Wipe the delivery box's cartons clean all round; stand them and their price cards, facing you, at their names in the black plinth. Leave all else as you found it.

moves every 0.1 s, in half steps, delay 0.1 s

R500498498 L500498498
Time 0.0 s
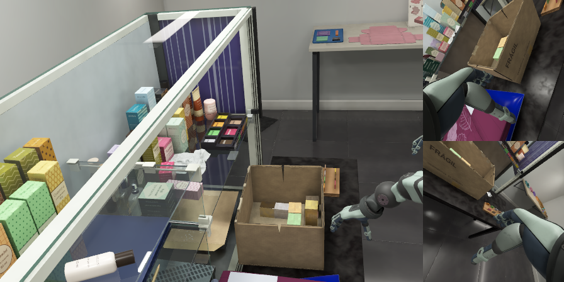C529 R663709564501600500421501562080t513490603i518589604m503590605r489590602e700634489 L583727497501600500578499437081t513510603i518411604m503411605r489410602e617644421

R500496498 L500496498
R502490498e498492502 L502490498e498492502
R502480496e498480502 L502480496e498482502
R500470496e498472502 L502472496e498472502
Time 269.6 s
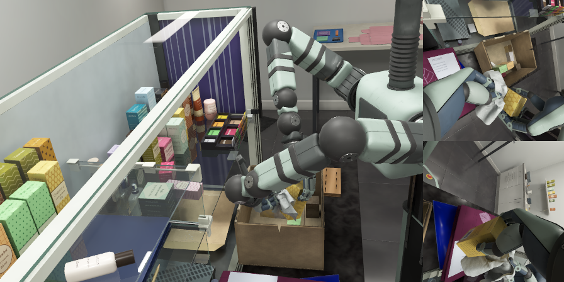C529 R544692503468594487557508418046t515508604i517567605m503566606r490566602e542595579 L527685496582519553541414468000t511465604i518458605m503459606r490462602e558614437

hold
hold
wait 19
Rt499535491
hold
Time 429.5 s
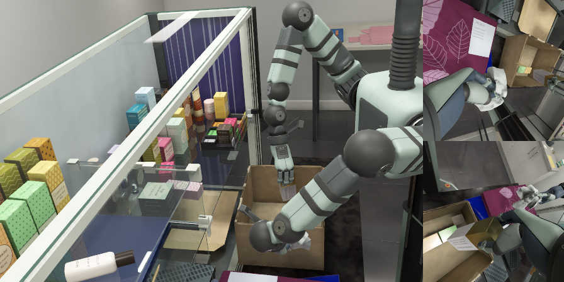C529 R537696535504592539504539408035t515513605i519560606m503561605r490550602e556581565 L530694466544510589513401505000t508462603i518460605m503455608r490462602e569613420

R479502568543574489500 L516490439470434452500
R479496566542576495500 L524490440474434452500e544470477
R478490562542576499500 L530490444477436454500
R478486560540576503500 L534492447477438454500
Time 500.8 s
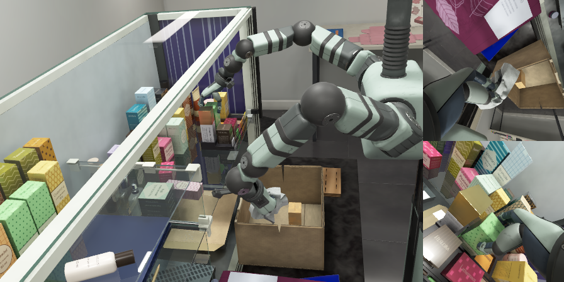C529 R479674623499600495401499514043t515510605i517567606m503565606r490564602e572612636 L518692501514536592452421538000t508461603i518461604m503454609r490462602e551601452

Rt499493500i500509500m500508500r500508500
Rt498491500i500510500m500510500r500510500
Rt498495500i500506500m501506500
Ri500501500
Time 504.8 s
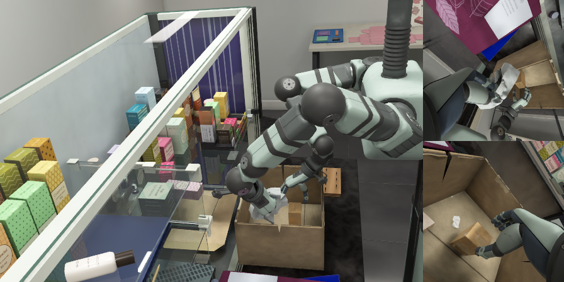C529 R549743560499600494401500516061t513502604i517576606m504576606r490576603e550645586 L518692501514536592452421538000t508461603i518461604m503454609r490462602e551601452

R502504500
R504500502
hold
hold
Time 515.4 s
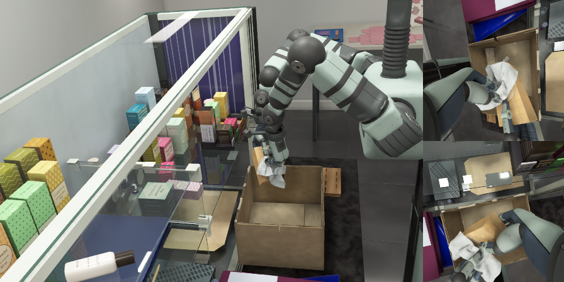C529 R523698568512565425469574559038t512513604i518564606m504564605r489564603e567619634 L529695559473570566452431554000t507461603i518461604m503454609r490462602e551590501

hold
hold
hold
hold
hold
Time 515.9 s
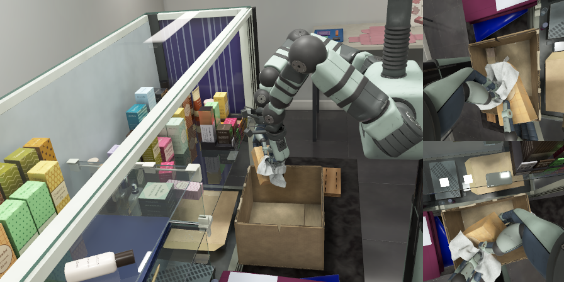C529 R523697568512565425469575559038t513513604i518564606m504564605r489564603e567619634 L530695558472570566452431554000t507461603i518461604m503454609r490462602e551590501

hold
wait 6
L501512486500502500500
L502526472
L504530466
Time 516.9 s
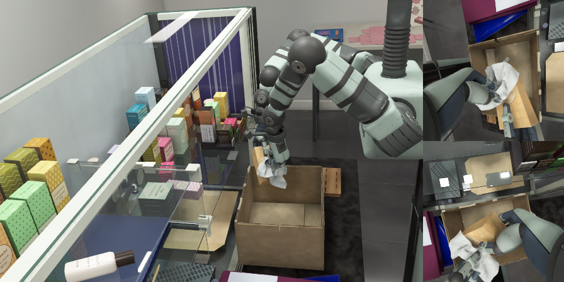C529 R523697568512565425469574559038t513513604i518564606m504564605r489564603e567619634 L530698556473570566452431554000t507461603i518461604m503454609r490462602e550591500

L504530466502500500500
L502530468502502500500
L502526472
L498504494
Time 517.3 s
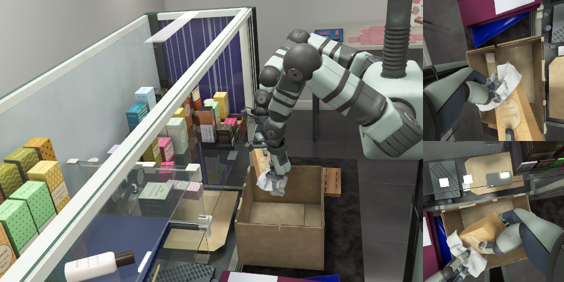C529 R523697568512565425469574559038t513513604i518564606m504564605r489564603e567619634 L530704549474570567452430554000t507461603i518461604m503454609r490462602e547594497

L491480519
L488470531
L488468531
L488466533
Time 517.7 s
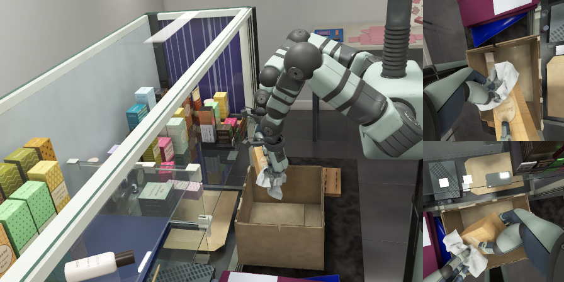C529 R523697568512565425469574560038t513513604i518564606m504564605r489564603e567619634 L527699554474570567452431554000t507461603i518461604m503454609r490462602e549592498

L490472527
L494494504
L501518480
Rt502532490i499479495m499489498 L504528468
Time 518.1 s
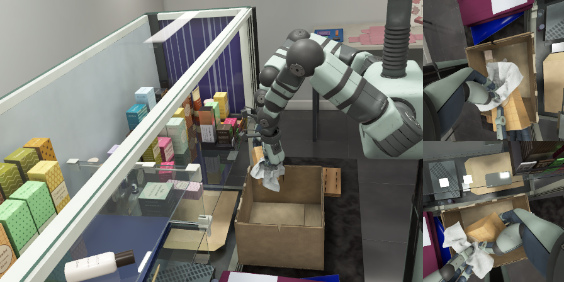C529 R523697568512565425469574559038t513513604i518564606m504564605r489564603e567619634 L526698555474570567452431554000t507461603i518461604m503454609r490462602e549592498

L504530466
L504530466
L502526472
L498504494
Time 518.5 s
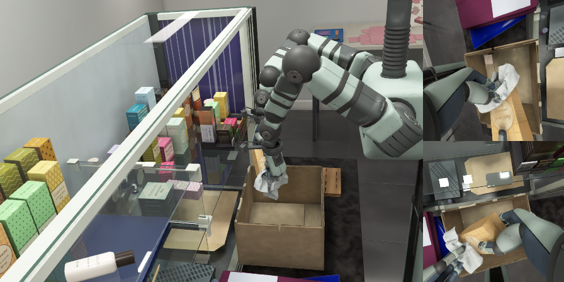C529 R523697568512565425469574560038t514513605i517564606m503564605r489563603e567619634 L526704548474570567452430554000t507461603i518461604m503454609r490462602e546594495

L493480519
L490468531
L488466533
L488468533
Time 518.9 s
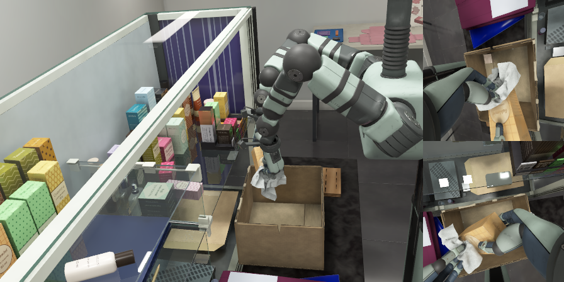C529 R523697568512565425469574560038t514513605i517564606m503564605r489563603e567619634 L524698552474570567452431554000t507461603i518461604m503454609r490462603e548592497

L490468527
L499468508
R504498496500496502500 L507470487502502498500
R507496491501474512500 L510482473513508489500
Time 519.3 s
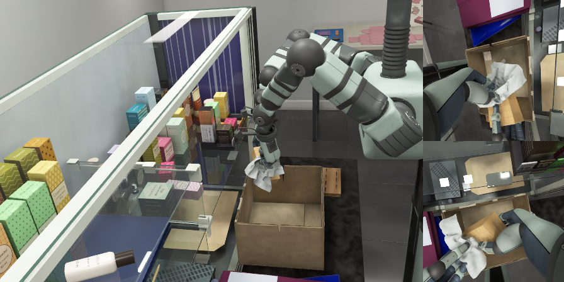C529 R523697568513565425468574559038t514513605i517564606m503564605r489563603e567619634 L523692555475570567452431554000t507461603i518461604m503454609r490462603e550590496

R511494483500452524500 L509492465525516480500
R511492479500442530500 L509498461528520478500
R513492479500440532500 L511496463530522478500
R515492481498440530500 L509490485531524482500
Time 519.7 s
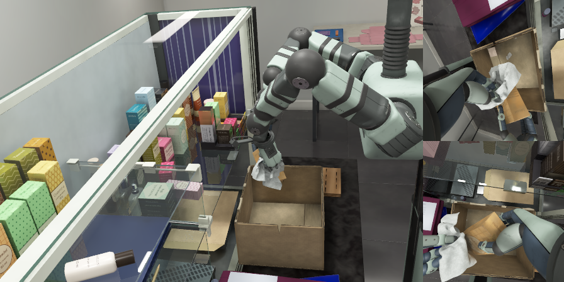C529 R526696564528570434433563538038t514513605i517564606m503564605r489563603e568617635 L525690547495557582448428546000t507461603i518461604m503454609r490462603e546594479

R515490483498440530500 L505484510531526488500
R515490485500440530500e505504508 L499480514531528492500
R515492485500446528500e502506506 L497478510530526494500
R511496489499466518500e502504506 L496486504518516497500
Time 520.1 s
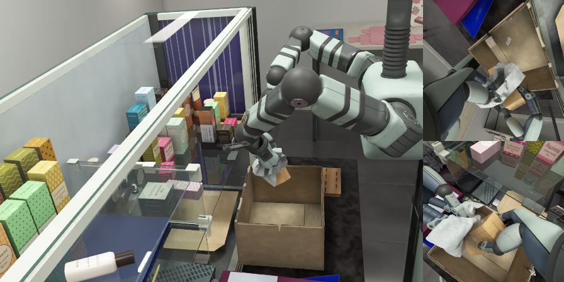C529 R529695561538577449411545502038t514513605i517564606m503564605r489563603e570617637 L526686550517536592451422539000t507461602i518461604m503454609r490462603e542601473

L500494500506506500500
hold
R502498500
hold
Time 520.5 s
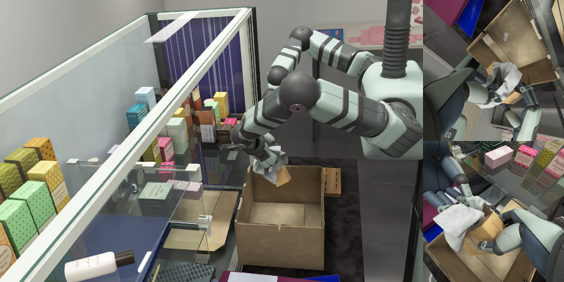C529 R529695560538578451410543497038t514513605i517564606m503564605r489563603e570617637 L525685550520533592452421538000t507461602i518461604m503454609r490462603e542602473

hold
hold
L504498502
L504498502
hold
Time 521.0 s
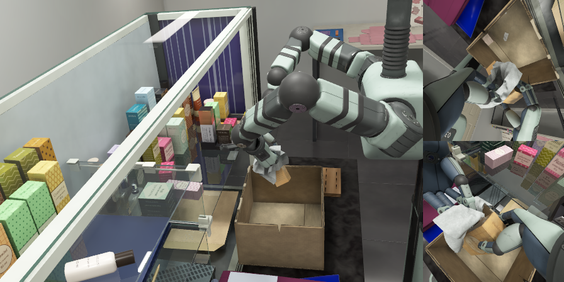C529 R529695560538578451410543498038t514513605i517564606m503564605r489563603e570617637 L525685550520533592452421538000t507461602i518461604m503454609r490462603e542602473

hold
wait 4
L502500502
L504502504
L504502506
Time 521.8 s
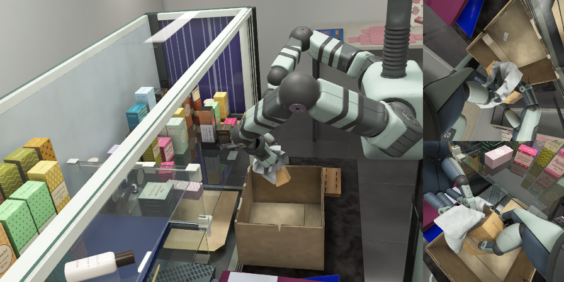C529 R529695560538578451410543498038t514513605i517564606m503564605r489563603e570617637 L526685551519533592452421538000t507461602i518461604m503454609r490462603e542602473

L505502508
L505504508
L505504508
L503502508
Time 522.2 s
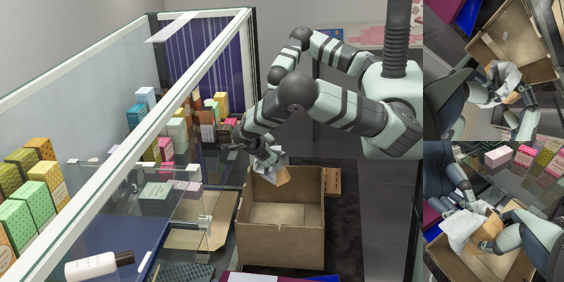C529 R529695560538578451410543498038t514513605i517564606m503564605r489563603e570617637 L526686552520533592452421538000t507461602i518461604m503454609r490462603e541603474

L503502508
L505504508500502500500
L502498498500500500500
R502496498
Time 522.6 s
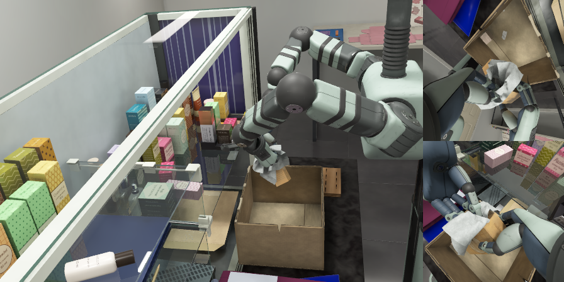C529 R529695561538578451410543498038t513513604i517564606m503564606r489563603e570618637 L526686553520533592451422539000t507461602i518461604m503454609r490462603e541603475

hold
hold
hold
Rt503533490i500479495m501489497r500495499
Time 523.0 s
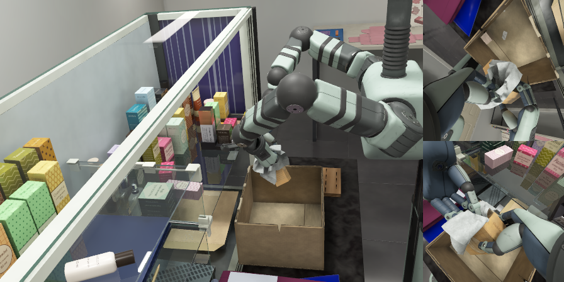C529 R529695560538578451410543498038t513513605i517564606m503564605r489563603e570617637 L526686553520533592451422538000t507461602i518461604m503454609r490462603e541603475

hold
hold
hold
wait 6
L511518491500502500500
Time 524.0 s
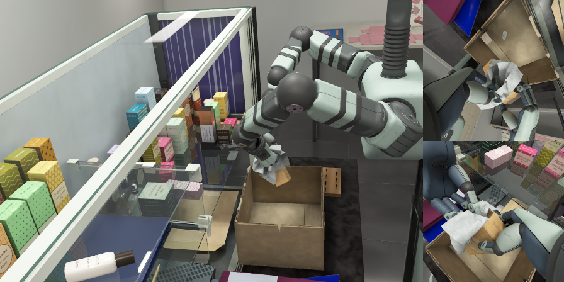C529 R529695561538578451410543498038t514513605i517564606m503564605r489563603e570617637 L526686553520533592451422539000t507461602i518461604m503454609r490462603e541603475

L521534484
L523540482
L521540482
L521542482
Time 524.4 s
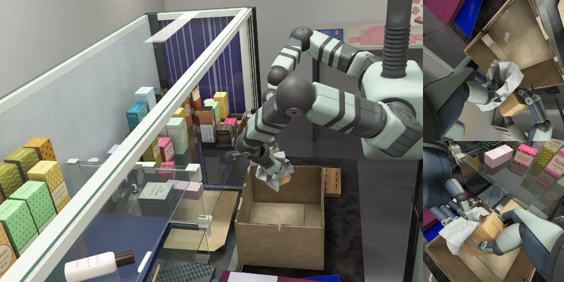C529 R529695561538578451410543498038t513513605i517564606m503563605r489563602e570617637 L530695549520533592452422539000t507461602i518461604m503454609r490462603e539606474

L523542482498500500500
L523540482
L519534487
Rt504533489r501495499 L504506500
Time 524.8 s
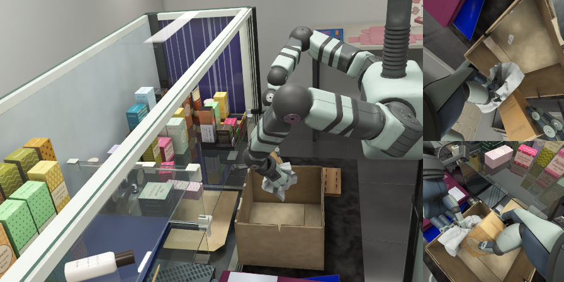C529 R529695561538578451410543498038t513513605i517564606m503563605r489563602e570617637 L534703545520534592451422539000t507461602i518461604m503454609r490462603e537609474

L489476513
L481460519
L482460521
L482460521
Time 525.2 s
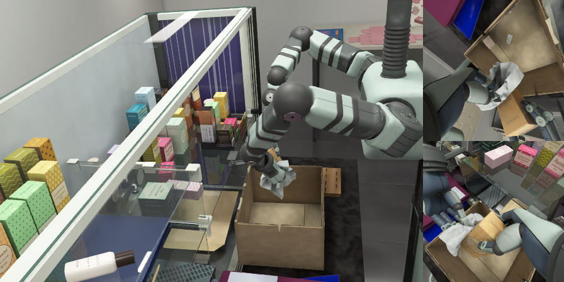C529 R529695561538578451410543498038t514513604i517564606m503563605r490562602e570617637 L530697548520534592452422540000t507461602i518461604m503454609r490462603e539607474

L480458522
L480458524
L485466521
L501494508
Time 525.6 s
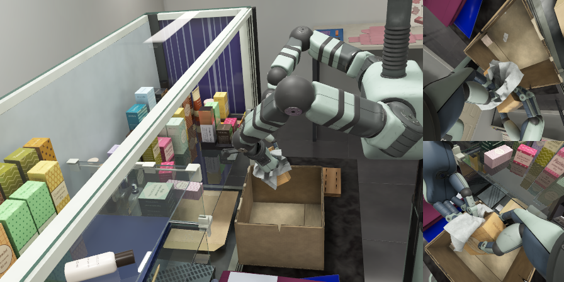C529 R529695561538578451410543498038t514513604i517564606m503563605r490563602e570617637 L525689552520534592452422540000t507461602i518461604m503454609r490462603e540604476

L513524491
L519538483
L523542482
L523542482
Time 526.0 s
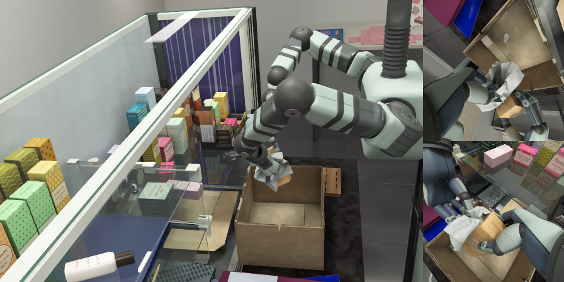C529 R529695561539578451410543498038t514513604i517564606m503563605r490562602e570617637 L528696549520534592452422539000t507461602i518461604m503454609r490462603e539607475

L523542482
L521542480
L519536483
L504506498
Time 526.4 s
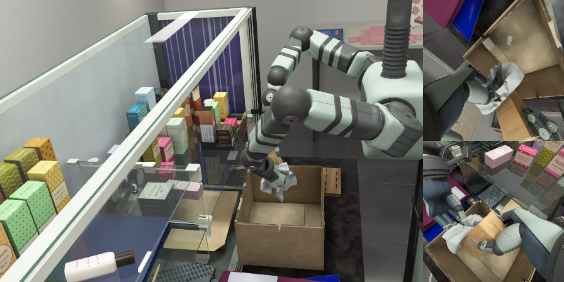C529 R529695561538578451410543498038t515513604i517564606m503563605r490562602e570617637 L532704545520534592452422539000t507461602i518461604m503454609r490462603e537611474

L489474513
L481460519
L482460521
L482460521
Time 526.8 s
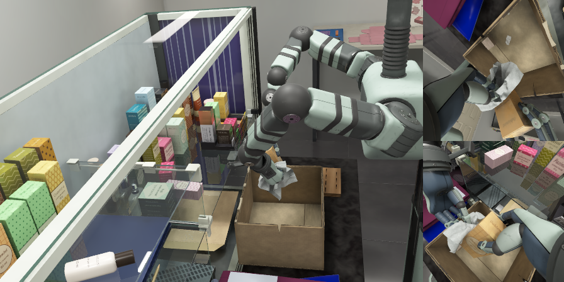C529 R529695561538578451410543498038t515513604i517564606m503563605r490562602e570617637 L528698549520534592452422540000t507461602i518461604m503454609r490462603e538608475

L482460521
L482458523
L484460521
L488470501
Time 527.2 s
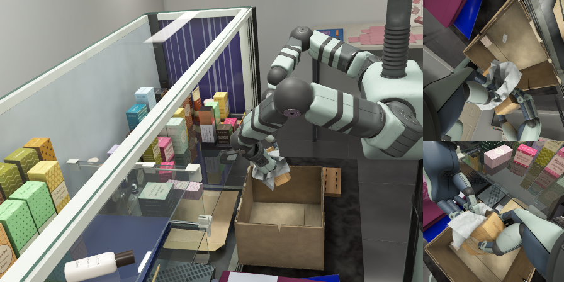C529 R529695561538578451410543498038t514513604i517564606m503563605r490562602e570617637 L524689553520534592452422540000t507461602i518461604m503454609r490462603e539605476

R504498496500496504500 L496484476504502500500
R513494489505472520500 L515512459516508499500
R522486478509446537500 L533538452528516498500
R526482474509434545500 L538550449532522500500
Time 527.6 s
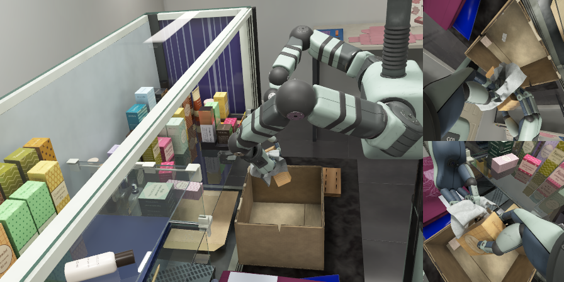C529 R531694559535585462407529479038t516513604i517564606m503563605r490562602e570616637 L526691546527523594453418534000t507461602i518461604m503454609r490462603e539608469

R528484476509432545500 L535548455530526504500
R529484480509434545500e506494504 L531528480527528508500
R529486482509434545500e504500506 L528506502523528512500
R531486482509432547500t500533490i500479494r500497500e504500504 L523494508517530517500
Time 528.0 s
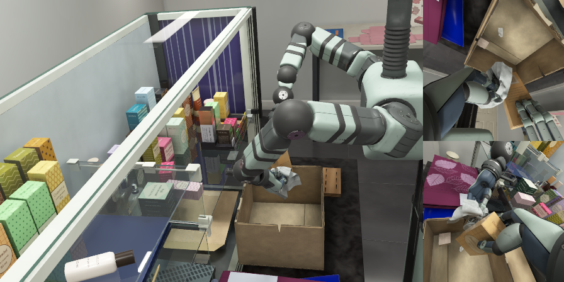C529 R536691554517597483424502435038t516513604i517564606m503563605r490561602e572614638 L533697540545506589464410524000t507461602i518461604m503454609r490462603e537615467

R531486482509438543500e504500504 L514488505513530517500
R519490489506462526500 L508490503507518512500
R508496495503486508500
hold
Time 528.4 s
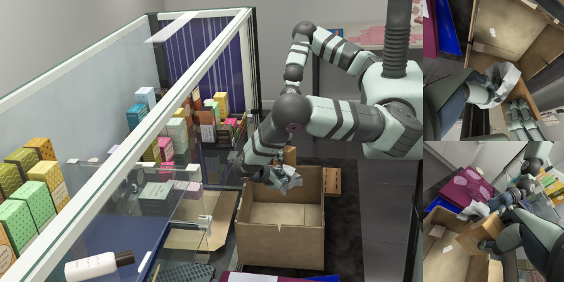C529 R540689552500600491448492415038t515513604i518564606m503563605r490562603e573613638 L535696540557505582475406522000t507461602i518461604m503454609r490462603e537613470

L502500498500500500500
hold
hold
hold
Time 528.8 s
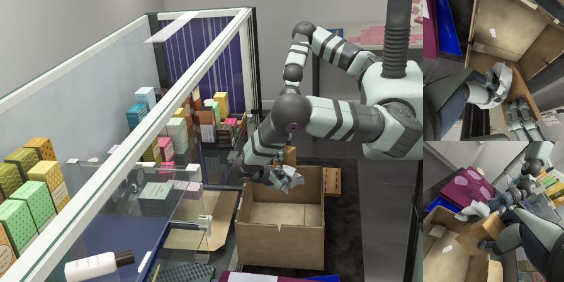C529 R540689552500600491448492415038t515513604i518564606m503563605r490562603e573613638 L535696540557505582475406522000t507461602i518461604m503454609r490462603e537613470

hold
R502498502
hold
hold
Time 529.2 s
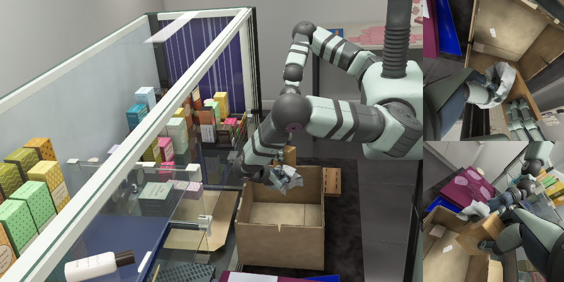C529 R540689552500600491448492415038t515513604i518564606m503563605r490562603e573614638 L535696540557505582475406522000t507461602i518461604m503454609r490462603e537613470

hold
hold
hold
hold
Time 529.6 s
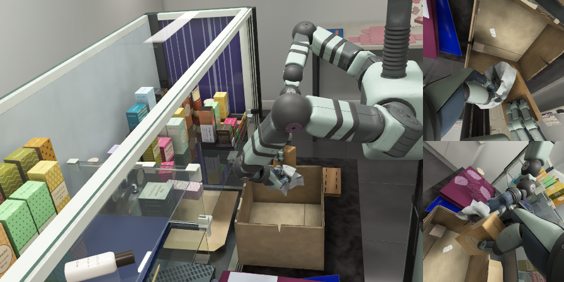C529 R540689552500600491448492415038t515513604i518564606m503563605r490562603e573613638 L535696540556505582475406522000t507461602i518461604m503454609r490462603e537613470

hold
L502498502
L504498504
L507500508
